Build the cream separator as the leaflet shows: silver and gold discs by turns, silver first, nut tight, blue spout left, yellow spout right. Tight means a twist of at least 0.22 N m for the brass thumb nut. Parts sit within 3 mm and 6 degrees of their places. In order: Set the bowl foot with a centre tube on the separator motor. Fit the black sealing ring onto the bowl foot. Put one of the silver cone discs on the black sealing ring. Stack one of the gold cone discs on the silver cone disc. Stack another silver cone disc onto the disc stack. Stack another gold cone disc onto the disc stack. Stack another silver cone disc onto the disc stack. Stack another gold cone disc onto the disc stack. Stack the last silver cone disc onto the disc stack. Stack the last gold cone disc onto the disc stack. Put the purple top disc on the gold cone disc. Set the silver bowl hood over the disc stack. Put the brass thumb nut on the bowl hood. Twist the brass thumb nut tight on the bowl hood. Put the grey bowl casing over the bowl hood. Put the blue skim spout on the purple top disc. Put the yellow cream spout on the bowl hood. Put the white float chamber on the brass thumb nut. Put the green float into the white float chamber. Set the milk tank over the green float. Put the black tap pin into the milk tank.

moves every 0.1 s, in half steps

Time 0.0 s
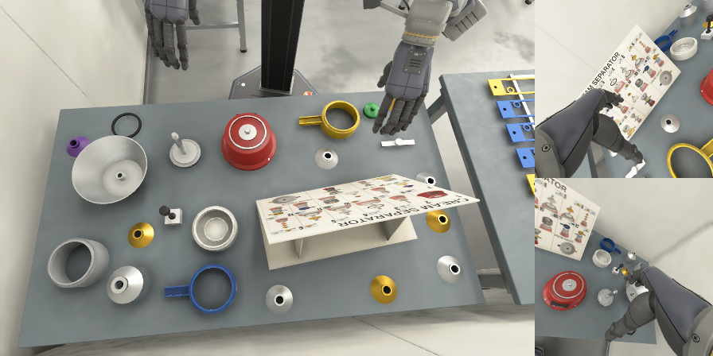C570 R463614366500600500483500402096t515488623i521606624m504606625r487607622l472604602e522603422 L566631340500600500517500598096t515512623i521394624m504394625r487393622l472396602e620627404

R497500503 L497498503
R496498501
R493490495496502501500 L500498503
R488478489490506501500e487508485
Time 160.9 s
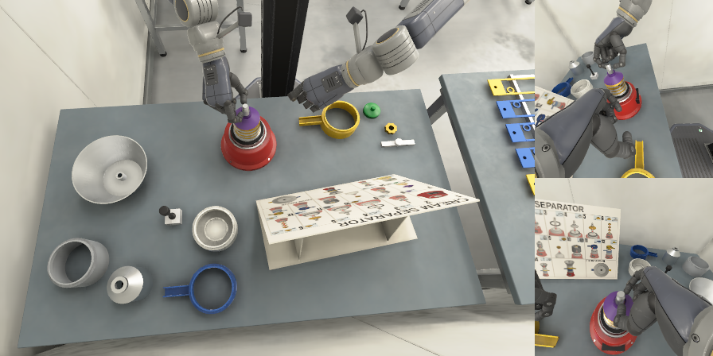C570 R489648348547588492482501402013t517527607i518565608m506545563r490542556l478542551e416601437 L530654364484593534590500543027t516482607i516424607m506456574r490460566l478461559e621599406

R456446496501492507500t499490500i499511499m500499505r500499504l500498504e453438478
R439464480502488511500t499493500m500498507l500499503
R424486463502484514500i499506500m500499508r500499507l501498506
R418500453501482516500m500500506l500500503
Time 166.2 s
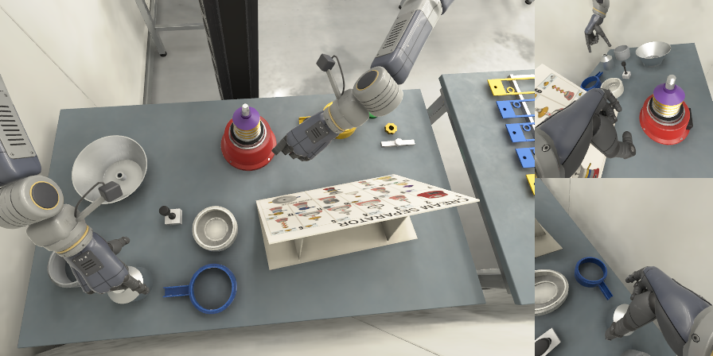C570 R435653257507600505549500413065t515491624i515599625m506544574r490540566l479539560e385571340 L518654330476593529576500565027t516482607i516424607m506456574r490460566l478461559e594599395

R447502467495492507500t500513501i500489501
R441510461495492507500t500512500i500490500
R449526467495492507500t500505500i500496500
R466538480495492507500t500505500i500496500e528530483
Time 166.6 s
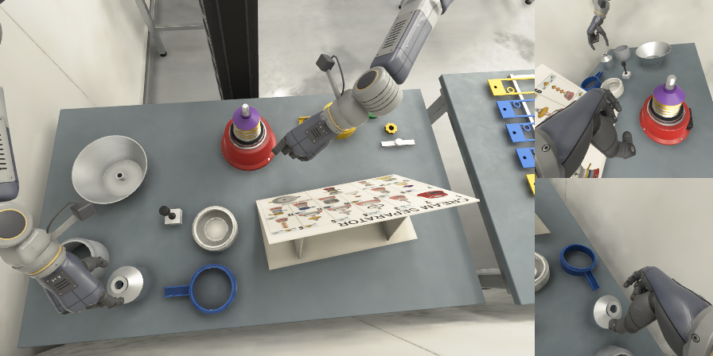C570 R423658249503600502555500416047t515504624i515589626m506544574r490540566l479539560e388578339 L517654330476593529576500565027t516482607i516424607m506456574r490460566l478461559e594599395

R484538491497494505500t500504500i500498500e523522487
R493528498496496504500t500508500i500493500m500500497r500500498l500501498
R500518503t500501500i500499500m499500500r499500500l500501500
R499506501t500505500i500495500m500500499r500500499l500500499
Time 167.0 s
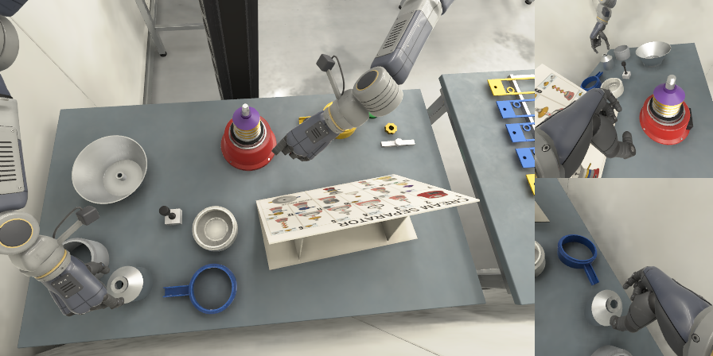C570 R421664247500600500557500418040t515509625i515585626m506544573r490540565l479540559e392582338 L517654330476593529576500565027t516482607i516424607m506456574r490460566l478461559e594599395

R501502501t500498500i500502500m500500502r500500501l500499501
hold
Rt500497500m500500501l500500501
hold
R500500503t500504500i500497500
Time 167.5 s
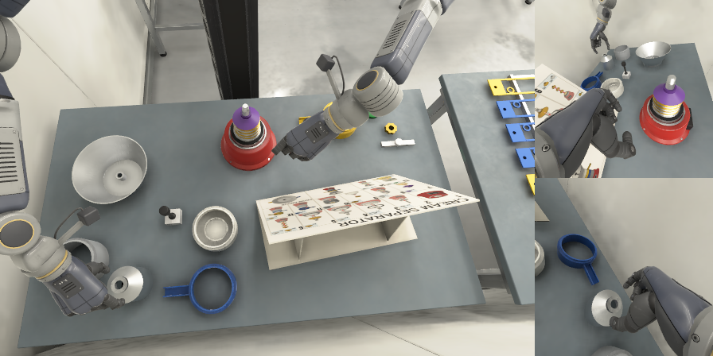C570 R421664247500600500557500418042t515508625i515586626m506544574r490540566l478539560e392583338 L517654330476593529576500565027t516482607i516424607m506456574r490460566l478461559e594599395

R500516503i500496500
R503532503501500501500t500504500
R504534502t500504500i500496500
R501528501i500496500
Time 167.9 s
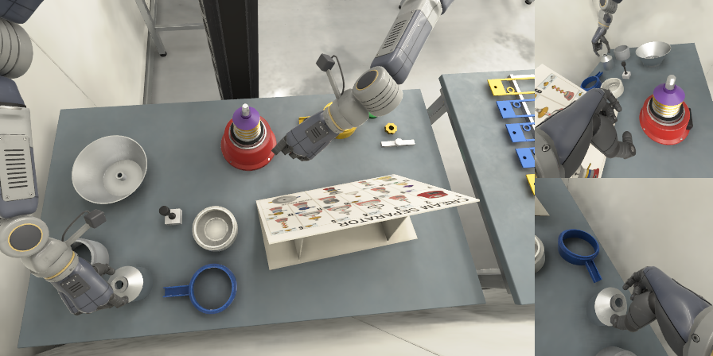C570 R421670247500600501557501418035t515513625i515581626m506544574r490540566l478539560e396586337 L517654330476593529576500565027t516482607i516424607m506456574r490460566l478461559e594599395

R501514504t500503500i500495500
R501502504t500503500i500495500
Rt500504500i500494500
Rt500504500i500494500
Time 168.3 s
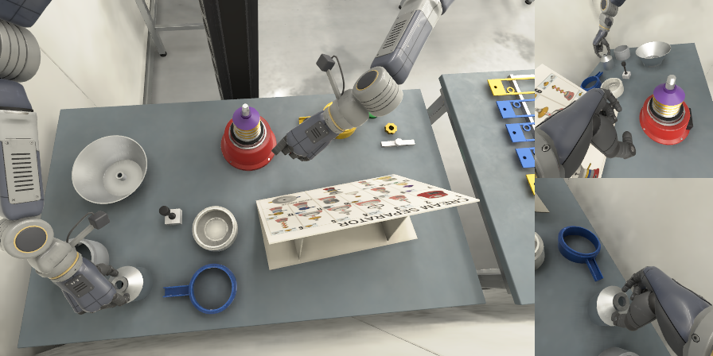C570 R421672247500600500557501418028t515517625i515575626m506544574r490540566l478539560e397588337 L517654330476593529576500565027t516482607i516424607m506456574r490460566l478461559e594599395

Rt500504500i500494500
Rt500504500i500494500
Rt500504500i500494500
Rt500501500i500499500
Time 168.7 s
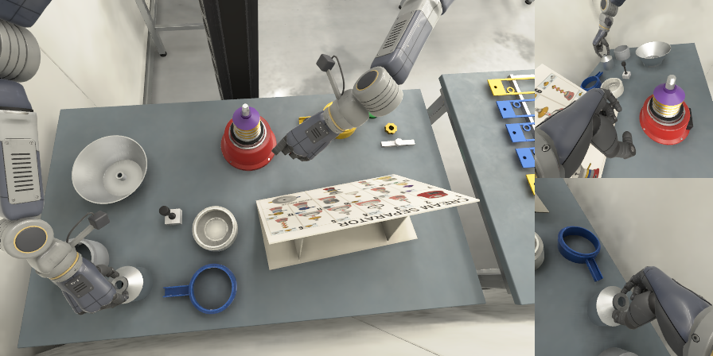C570 R421672247500600500557501418020t515521625i515568626m506544574r490540566l479539559e397588337 L517654330476593529576500565027t516482607i516424607m506456574r490460566l478461559e594599395

Rt500506499i500493498m500500499l501500499
Rt500508499i501492498m500500497r500500498l501500498
Rt500509498i501490497r500500497l501500497
Rt500510498i501490498m500500497r500500497
Rt500511498i501489498m500500497r500500497l500500498
Rt501512497i502488497m500500497r500500497l500500498
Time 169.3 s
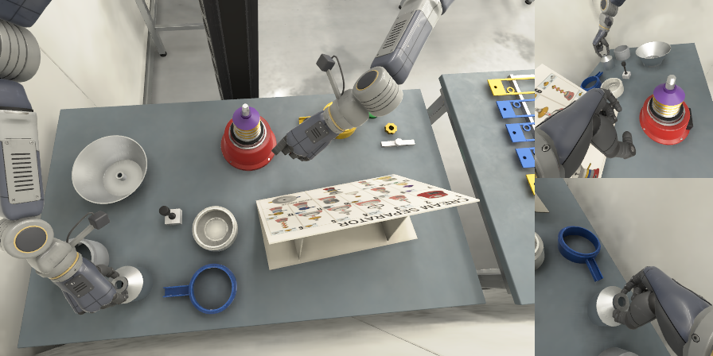C570 R421672247500600500557501418019t515522624i515568626m506544570r490540562l479539556e397588337 L517654330476593529576500565027t516482607i516424607m506456574r490460566l478461559e594599395

Rt501513497i502487496m500500497l500501498
Rt501514497i502485496m500500497r500501498l500501498 Lt501502504i500497506m500500505
Rt501516497m500500497r500501498l500501498 Lt502509513i501488515m499495523
Rt501517497i502484496r500501498l500501498 Lt502519516i502477516m499472543
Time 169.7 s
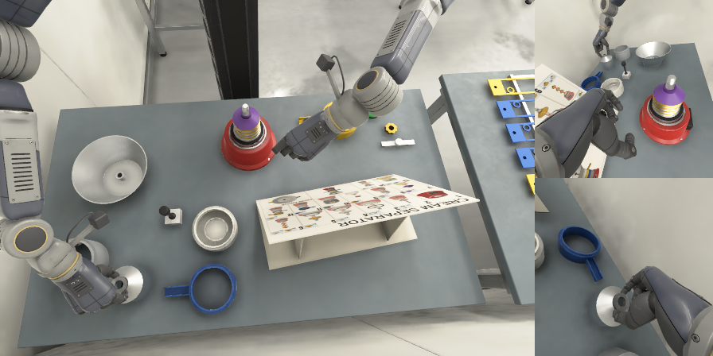C570 R421672247500600500557501418019t515522624i515567625m506544566r490541559l479540554e397588337 L517654330476593529576500565038t518487616i517415620m506455590r490460566l478461559e594599395

Rt501518496i502483495m500501498r500501498l500501498 Lt498526511i504476509m499449543
Lt498521504i506487503m500446526
Ri502482495m500501498r499501498l500501499 Lt499510500i505495500m502463507
Lt499504499i503498499
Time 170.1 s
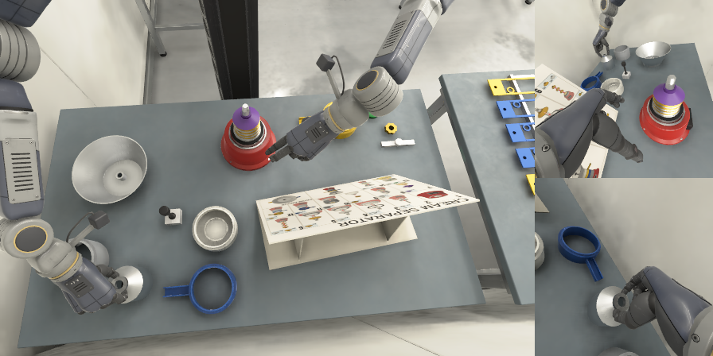C570 R421672247500600500557501418019t515522624i515567625m506545564r490542557l478542552e397588337 L517654330476593529576500565096t516511623i523395625m506397626r490460566l478461559e594599395

hold
hold
hold
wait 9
R504466504500494500500 L530506513497504497500t500491502i501502500m500504500
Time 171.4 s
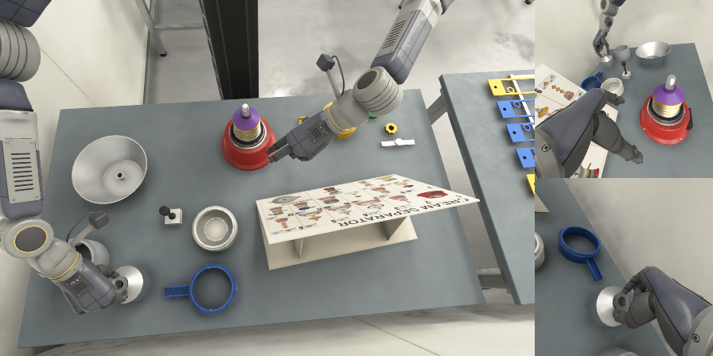C570 R421672247500600501557501418019t515522624i515567626m506545563r490542557l478542552e397588337 L518654330476593528576500565096t515512623i523398626m506394625r490460566l478461559e594599395

R509434513500486500500e468462507 L562512525493510495500t500483502i501509500m500512500
R522414531500478500500e455450519 L583516536490514495500t500485501m500512500
R535410552500472500500e453454526 L594520542492516494500t500490500i500505499m500512500
R545418565500470500500e456458532 L600522540491516492500t500497499i500507499m500511500
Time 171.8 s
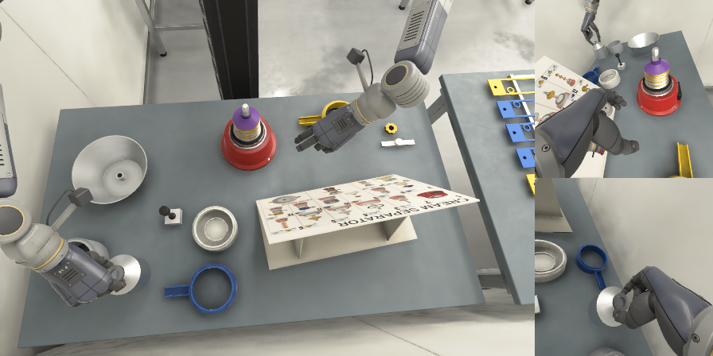C570 R427654255499600500571501429019t515522624i515567626m506545563r490542557l478542552e387579341 L537658338483596524582500557072t515495625i524408626m506409625r490460566l478461559e598598406

R551430572500468500500e463462528 L600522537489516494500t500495500i500508500m500505500
R554438575501468499500e470468527 L598524538489516494500i500503500m500505500
R555442577501468499500e476470524 L600524540491516492500t500498500i500499500m500501500
R558446580501468499500e480472520 L600526540492516494500t500495500i500501500m500503500r500500499l500500499
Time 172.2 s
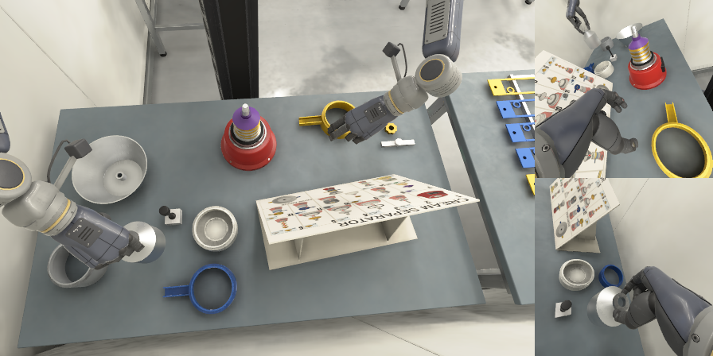C570 R438641271499600500586501448019t515522624i515567626m506545563r490542557l478542552e380571348 L559663346490598518588500547063t515491625i524413626m506414625r490460566l478461559e601596418

R558448580501468499500e483474517 L597528539490516495500t500499500m500501500r499500500l501500500
R559450581500468500500e488474511 L597528539489516494500t500498500i500501500m500502500r499500500
R560452583500466500500e490476509 L598530538489518494500t500502500i500501500m500500499r500500501l500500501
R560456583501468499500e493482507 L596532538489518497500m500500499
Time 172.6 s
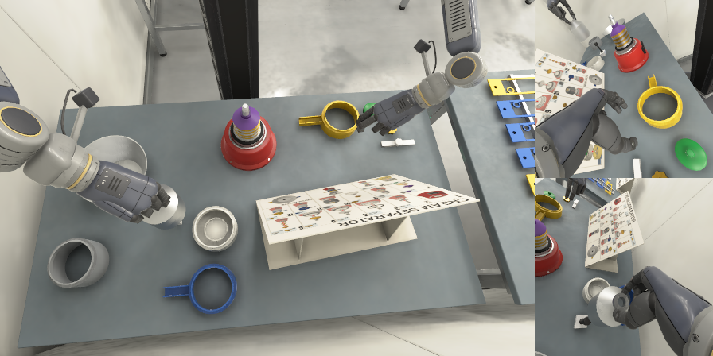C570 R451631290499600499596501471019t515522624i515567626m506545563r490542557l478542552e376565352 L581670354496599511594500535060t515490625i524415626m506416625r490460566l479461560e602595426

R558458583501468499500e496480501 L594536536489516497500m500499500
R558458583501468499500e497480497 L590544535488516495500
R559460584501468499500e503482489 L583550533488516495500
R562462584501468499500e507482481 L558548526492512497500
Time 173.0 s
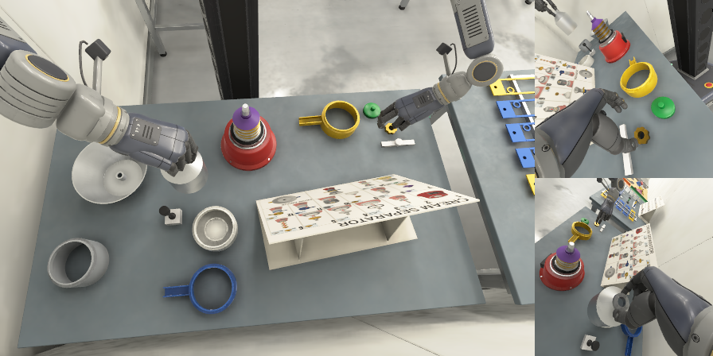C570 R464622308499600500600500495019t515522624i515567626m506545563r490542557l478542552e375560351 L600680361499600502597501524061t515491625i524415626m506415625r490460566l478461560e602595426

R559464584500468500500e510482475 L533542516495508497500
R559466584500468500500e515484468 L512526508496506498500
R560468586501470499500e519484461
R560470588501470499500e530486452
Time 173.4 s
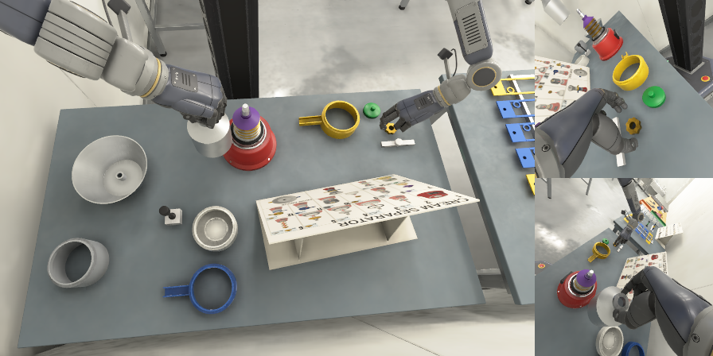C570 R477615327499600500598501519019t515522624i515567626m506545563r490542557l478542552e378556345 L603685362499600500598501521061t515491625i524415626m506415625r490460566l478461560e601597423

R560474588500468500500e537488443
R560482586500468500500e549494435
R556490581501472499500e553496436
R541504558501478499500t500518496r500501499l500500499e542502451
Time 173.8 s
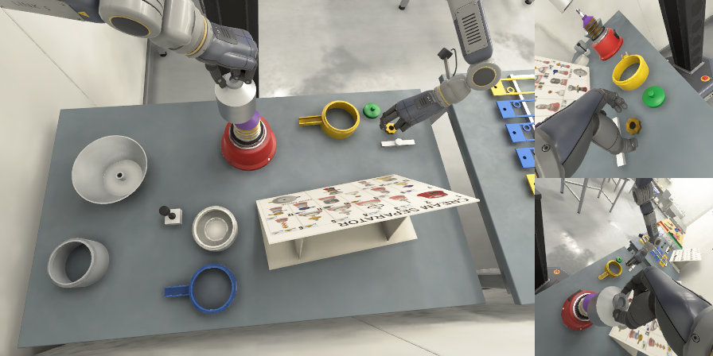C570 R489613344499600499591501541019t515522624i515567626m506545563r490542557l478542552e389554332 L603685362499600500598501521061t515491625i524415626m506415625r490460566l478461560e601597423

R522514534501486499500
R509514519500492497500
R502506511499496499500
R500502506500498500500
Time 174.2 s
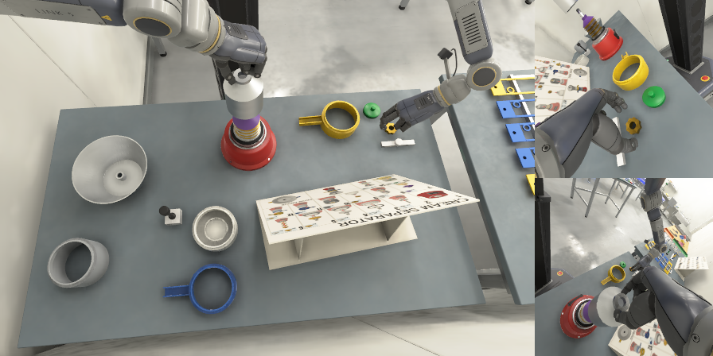C570 R492615348500600499589500546019t513522624i515567626m506545563r490543556l478542551e393556327 L603685362500600500598500521061t515491625i524415626m506415625r490460566l478461560e601597423

hold
R499498501
hold
hold
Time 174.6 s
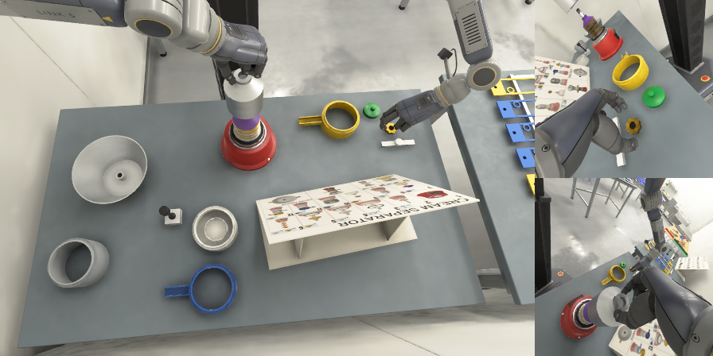C570 R492615348500600500589500546019t513522624i515567626m506545563r490543556l478542551e393556327 L603685362499600500598501521061t515491625i524415626m506415625r490460566l478461560e601597423

Rt503518496
R496500501 L497498500
R494500503 L496498498
hold
